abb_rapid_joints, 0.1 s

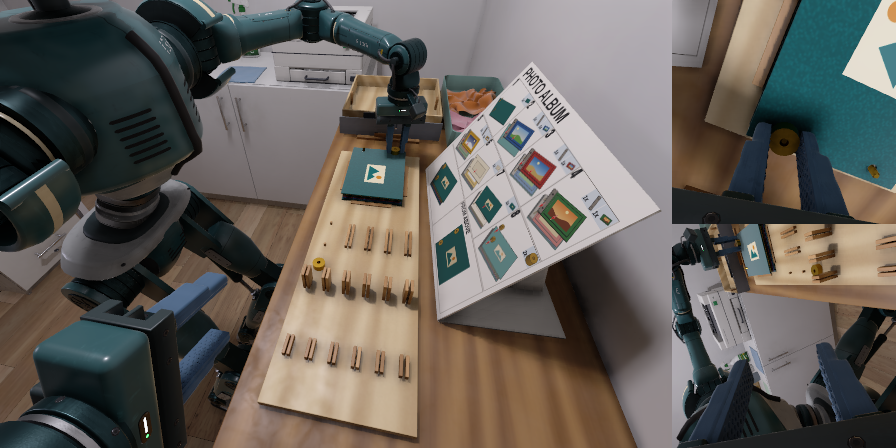R joints 125 96 -118 114 -31 77 15, 333 -277 1064, 0 89 -47, 0 -47 -89, 51. L joints 90 58 -95 96 -91 85 139, 480 309 903, 0 0 -100, -98 -19 0, 22. Torso joints 363. Base. Camera 476 -388 1316, -15 69 -71, 98 20 -2
T_ROB_R: MoveAbsJ [124.6,95.6,-118.0,113.9,-31.0,76.8,15.4], vmax, fine, tool0;
T_ROB_R: g_MoveTo 50.5;
T_ROB_L: MoveAbsJ [89.7,57.6,-94.6,96.1,-90.7,85.0,139.4], vmax, fine, tool0;
T_ROB_L: g_MoveTo 21.6;
Set_torso [363.4];
Set_base [0.0,0.0,0.0];

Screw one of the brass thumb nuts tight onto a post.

T_ROB_R: MoveAbsJ [122.5,95.5,-115.8,113.9,-30.8,76.8,15.5], vmax, fine, tool0;
T_ROB_L: MoveAbsJ [91.1,57.7,-96.2,96.3,-89.9,84.6,111.3], vmax, fine, tool0;
T_ROB_L: g_MoveTo 0.0;
Set_torso [361.9];
Set_base [0.1,-0.1,0.0];
